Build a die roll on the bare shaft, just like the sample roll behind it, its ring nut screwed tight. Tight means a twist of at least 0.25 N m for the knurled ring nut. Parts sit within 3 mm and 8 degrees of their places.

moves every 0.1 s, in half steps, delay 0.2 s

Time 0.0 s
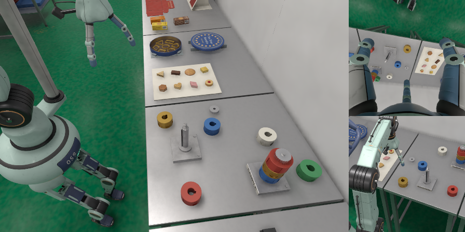C549 R444580391500600500524500597142t500418647i571541647m429541647e361527367

hold
B503501505
B511504518
B522508535
B532512550
B538514560
B541516566
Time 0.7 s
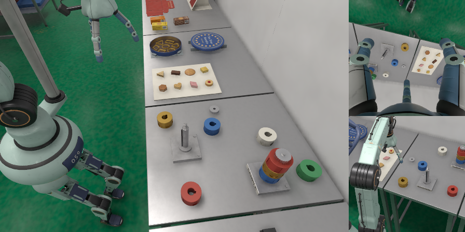C549 R448580398501600500517500599142t500418647i571541647m429541647e366527368

B540516566
B536515559
B529512548
B520508534
B510503517
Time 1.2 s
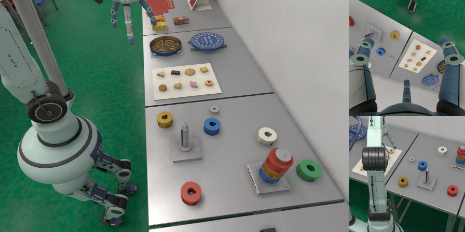C549 R463580422500600500494500600142t500418647i571541647m429541647e389527373

hold
hold
hold
hold
hold
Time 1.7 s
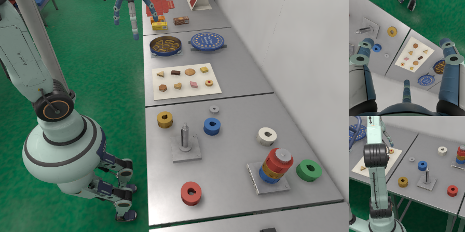C549 R464580427500600500489500599142t500418647i571541647m429541647e395527376

hold
hold
R522524489500508500500t500501500i499500500m501500500
R544550477500518500500t500502500i499499500m501499500
R564570469500530500500t500508503i489494504m511494504
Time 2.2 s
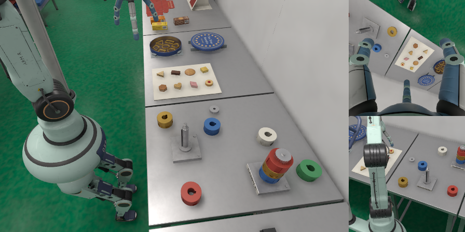C549 R464581427500600500490500599142t500418647i571541647m429541647e394527376

R572582465500538500500t500504500i497498500m503498500
R576590463498544499500t500506502i492495503m508495503
R576592463500546497500t500515503i480488504m520488504
R575590461500544497500t500501499i500500498m500500498
R577584459498544499500t500501500i498499500m502499500
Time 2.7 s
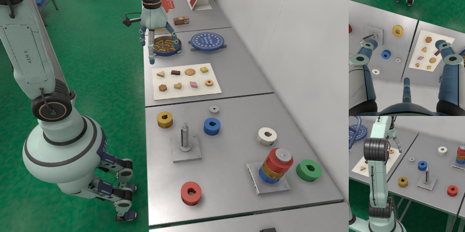C549 R483602418499600500523500597130t500426648i563536649m437536649e403528381

R579586459498546499500t500511500i486492499m514492499
R580586462500544497500t500501498i503502497m497502497
R579588459500546497500
R578590457500546497500t500503498i501501498m499501498
R579588459500544497500t500514500i486492500m514492500
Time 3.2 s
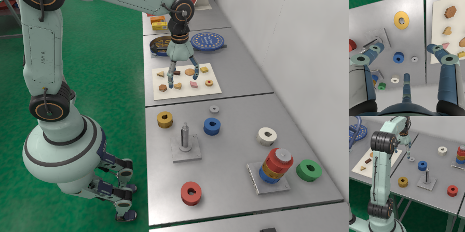C549 R504626407499600500560500580107t500435649i552530649m448530649e422534386

R583588461498544499500t500504500i496498500m504498500
R584588462498546499500t500496499i505503499m495503499
R583590464500546497500t500495499i507504498m493504498
R573596469500546497500
R560600476500542497500t500502500
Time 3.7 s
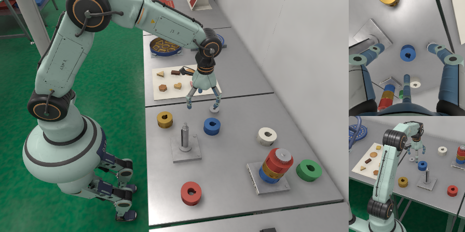C549 R525649396499600500588501548107t500437647i553531648m447531648e445548386

R540586486500530497500t500501500
R520568491500520497500
R508538496m501500500
hold
R500502500
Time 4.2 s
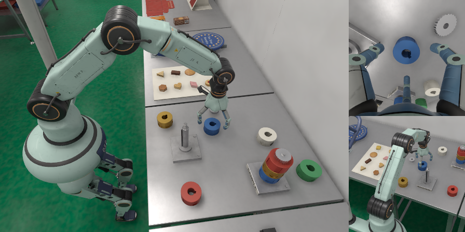C549 R537672391499600500598501521109t500438647i554531646m446531646e462565384

hold
hold
hold
R497514500t500504500i496498500m503498500
R494528501t500507500i490494501m510494501
R496532502t500503500i496497500m504497500
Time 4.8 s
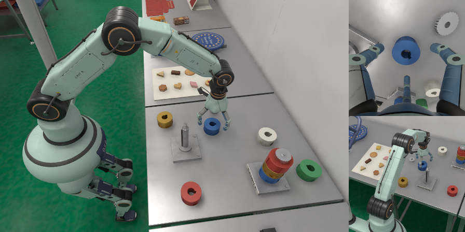C549 R537672391500600500598500521108t500439647i554531646m446531646e462565384

R496528502t500509500i492495500m508495500
R499516502i490494500m510494500
R500506500t500507500i490494500m510494500
Rt500506500i495497500m504497500
Rt500509500i496498500m504497500
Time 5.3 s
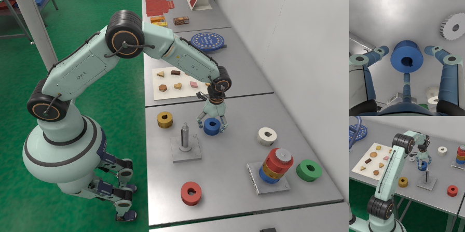C549 R536679391500600500598500521082t500450647i542524647m458524647e464568385

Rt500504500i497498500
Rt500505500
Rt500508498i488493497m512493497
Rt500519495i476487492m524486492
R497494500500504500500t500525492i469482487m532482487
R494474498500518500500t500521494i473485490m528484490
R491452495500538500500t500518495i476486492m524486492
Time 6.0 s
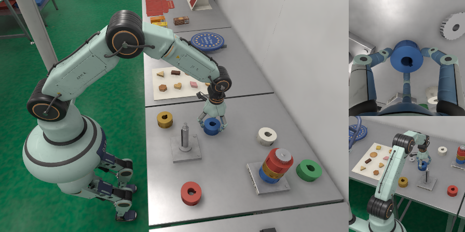C549 R536679391500600500598500521068t500458646i536521646m463521646e464568385

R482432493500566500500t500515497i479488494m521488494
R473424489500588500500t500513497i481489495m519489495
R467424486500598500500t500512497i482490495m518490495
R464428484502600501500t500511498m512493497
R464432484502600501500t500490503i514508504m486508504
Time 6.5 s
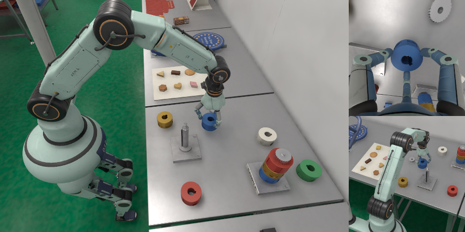C549 R532665390501600500596499474055t500463645i530518645m470517645e457559384

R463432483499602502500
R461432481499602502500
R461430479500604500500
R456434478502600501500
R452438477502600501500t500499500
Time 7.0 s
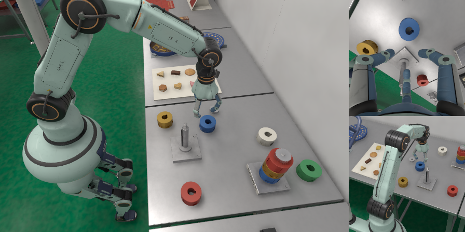C549 R522646385501600500534500406061t500461647i533519646m467519646e443546381

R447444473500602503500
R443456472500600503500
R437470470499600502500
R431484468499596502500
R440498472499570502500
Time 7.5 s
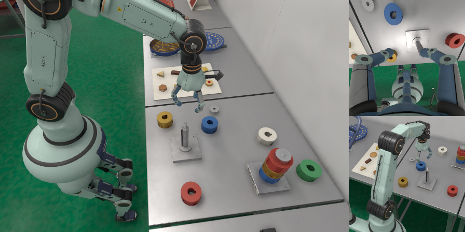C549 R508631378500600501443501418065t500459647i535520646m465520646e427536379

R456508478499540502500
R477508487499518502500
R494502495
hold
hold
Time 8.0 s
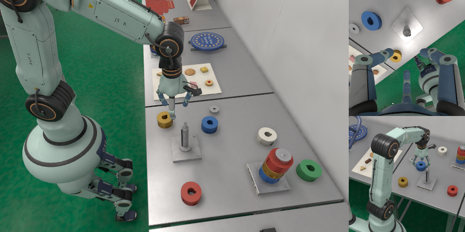C549 R495630371500600500408500461065t500459647i535520646m465520646e415531378

hold
R527514517500480500500t500498500i502501500m498501500
R556530532500454500500t500494500i506503500m494503500
R580540544500424500500t500494500i506503500
R592542548500402500500t500495500i505503500m495503500
R595544554501392498500t500494500i506504500m494504500
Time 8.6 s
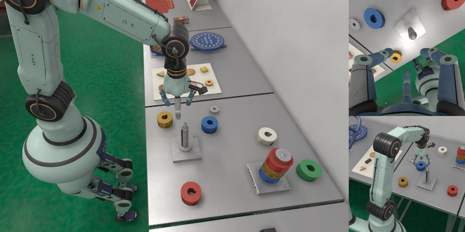C549 R500633375500600500416500446069t500457647i537521646m463521646e422534378

R595548554503388500500t500495500
R591558550501388498500t500492500i507504500m493504500
R579572543501392498500t500495500
R558590534501390498500t500492500i508504500m492504500
R538600520503396497500t500495500i505503500m495503500
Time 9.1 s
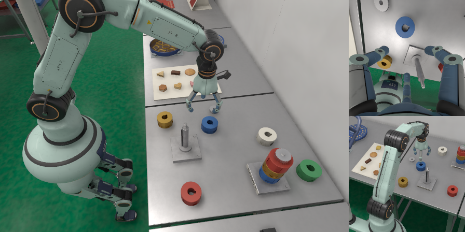C549 R525646388499600499498499400088t500448647i545526646m455526646e446548383

R520594511503420497500t500494500i505503500m495503500
R507574503501450498500
R500540500501476498500
hold
hold
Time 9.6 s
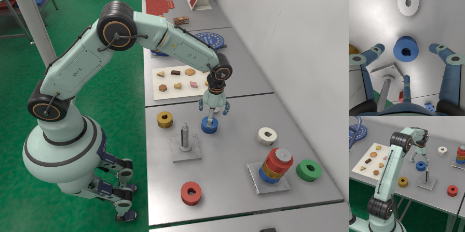C549 R534669393499600500571501429106t500439647i553530646m447530647e460563385

hold
hold
R497518500t500506500i496498500m504498500
R494536501t500513500i486492500m514492500
R494540501t500506500i495497500m505497500
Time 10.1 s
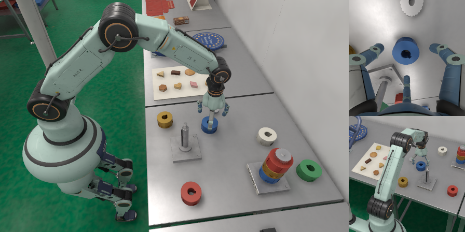C549 R534671393500600500573500432107t500438647i553531646m447531646e460563385

R497530500t500507500i493496500m507496500
R497520500t500505500i491495500m509495500
R500510500
Rt500507500i496498500m504498500
Rt500505500i501500500m503498500
